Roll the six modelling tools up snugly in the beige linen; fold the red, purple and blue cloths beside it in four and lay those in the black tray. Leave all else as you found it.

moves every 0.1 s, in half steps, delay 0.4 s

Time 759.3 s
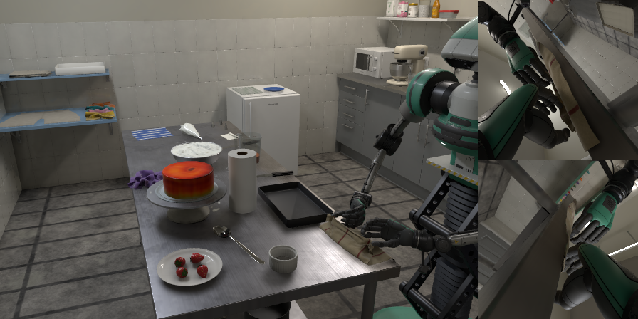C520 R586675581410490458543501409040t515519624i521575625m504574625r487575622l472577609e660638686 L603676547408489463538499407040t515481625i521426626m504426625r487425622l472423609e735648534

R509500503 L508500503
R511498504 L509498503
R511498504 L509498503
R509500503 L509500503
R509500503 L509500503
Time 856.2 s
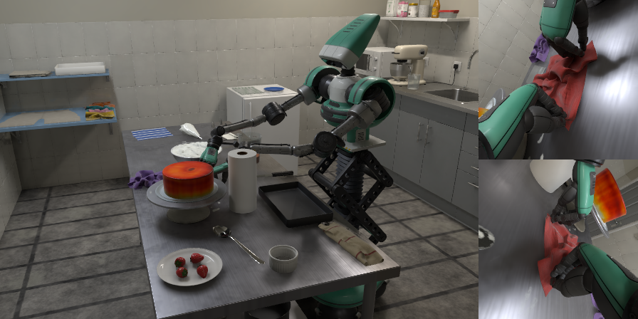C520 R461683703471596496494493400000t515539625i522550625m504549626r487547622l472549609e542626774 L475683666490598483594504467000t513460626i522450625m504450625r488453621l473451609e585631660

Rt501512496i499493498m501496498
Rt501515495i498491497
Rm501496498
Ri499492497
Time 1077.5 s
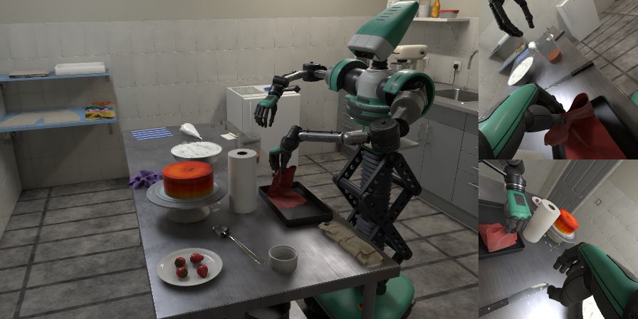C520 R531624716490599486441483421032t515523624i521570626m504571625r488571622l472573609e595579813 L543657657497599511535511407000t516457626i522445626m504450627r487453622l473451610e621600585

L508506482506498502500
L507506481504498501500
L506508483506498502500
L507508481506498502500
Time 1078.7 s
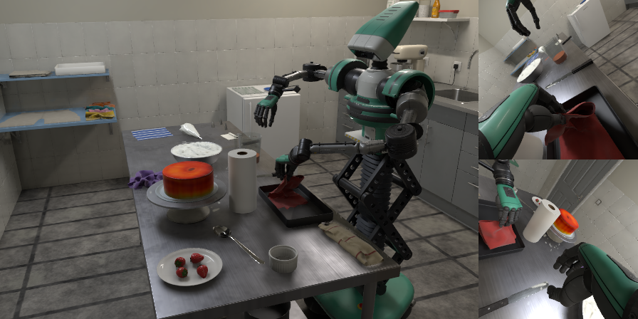C520 R531624716490599486441483421032t515523624i521570626m504571625r488571622l472573609e595579813 L548662645491597522538524411000t516457626i522445626m504450627r487453622l473451610e633604579

L505516485505500504500
L506516487505498504500
L506514487506498502500
L506514487506500502500
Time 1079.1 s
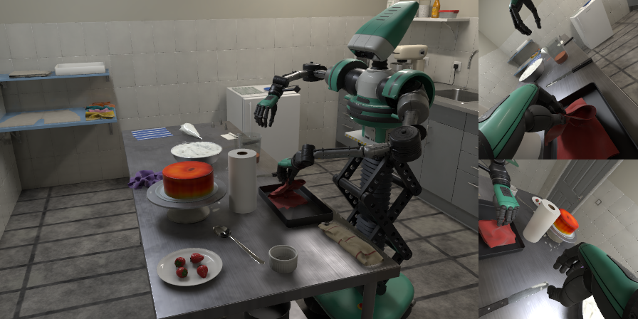C520 R531624716490599486441483421032t515523624i521570626m504571625r488571622l472573609e595579813 L549664642490596526539528412000t516457626i522445626m504450627r487453622l473451610e636606579

L505514487504500501500
L503510491504500501500
L503508492
L501506496502500501500
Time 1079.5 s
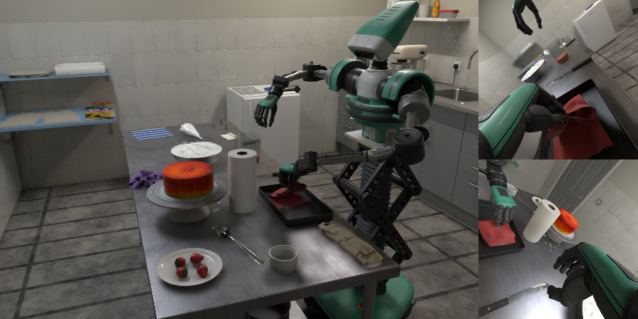C520 R531623716490599486441483421032t515523624i521570626m504571625r488571622l472573609e595579813 L550668640488595529539532413000t516457626i522445626m504450627r487453622l473451610e639608579

L501502498
hold
hold
hold
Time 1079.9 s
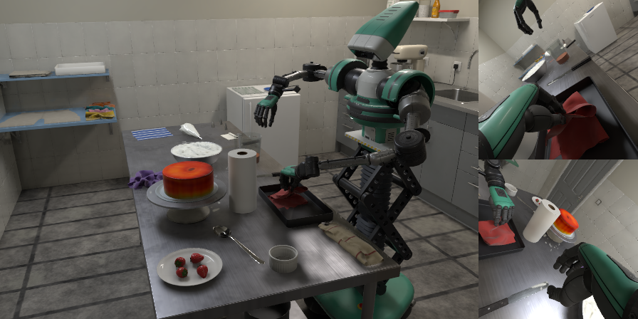C520 R531624716490599486441483421032t515523624i521570626m504571625r488571622l472573609e595579813 L551670638487594531539534414000t516457626i522445626m504450627r487453622l473451610e640609579

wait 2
L501502498502500501500
L502504494503500503500
L504508493505498504500
L505510491507498504500
L503514491508500503500
L503514491508500503500e505508504
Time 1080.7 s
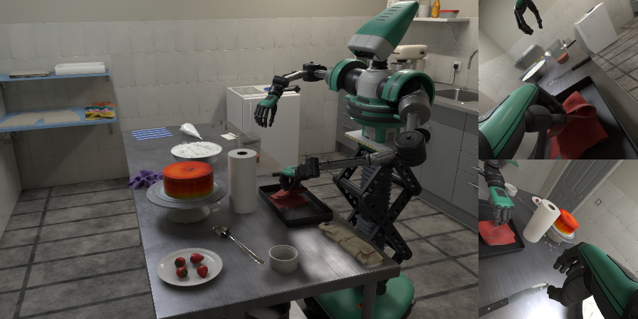C520 R531624716490599486441483421032t515523624i521570626m504571625r488571622l472573609e595579813 L551670638486594532538535414000t516457626i522445626m504450627r487453622l473451610e641610579

L503514491509500505500e506508502
L505514491509500505500
L505514491507500504500
L507510492508500503500
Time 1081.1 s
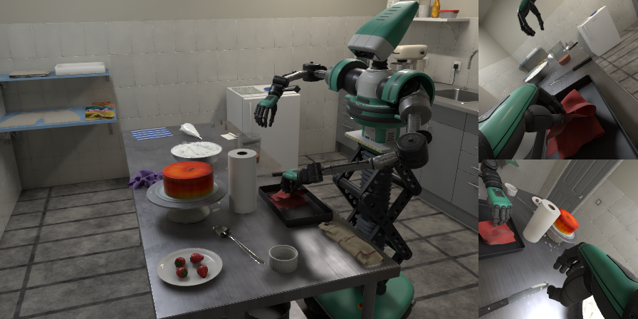C520 R531623716490599486441483421032t515523624i521570626m504571625r488571622l472573609e595579813 L551672636484592536538540416000t516457626i522445626m504450627r487453622l473451610e642612580

L507512492508500503500
L504512493506500502500
L501512496505500504500
L499512496505500504500
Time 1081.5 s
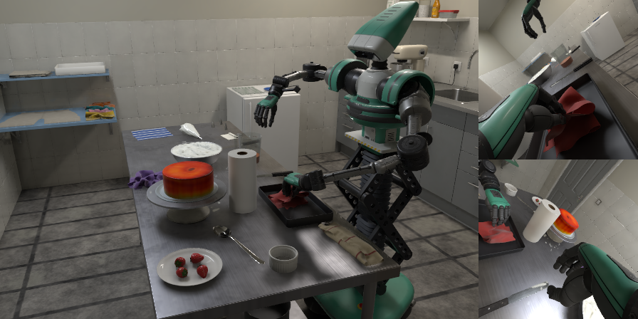C520 R531624716490599486441483421032t515523624i521570626m504571625r488571622l472573609e595579813 L552675634481589541537546419000t516457626i522445626m504450627r487453622l473451610e644614580

L501514496506500502500
L501512496504500501500
L501510496504500501500
L499506497
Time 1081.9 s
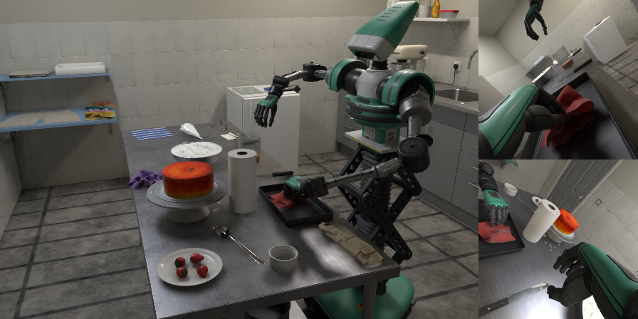C520 R531623716490599486441483421032t515523624i521570626m504571625r488571622l472573609e595579813 L553678633479587545536550421000t516457626i522445626m504450627r487453622l473451610e645617582

L500504500
hold
hold
hold
